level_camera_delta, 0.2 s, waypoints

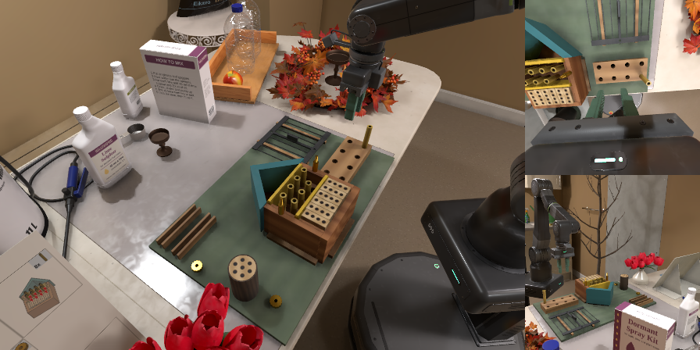R 204 449 628, -1 100 0, 57 1 82, 30. Camera 671, -2 73 69, 100 2 0

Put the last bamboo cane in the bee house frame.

R570520560500501499500
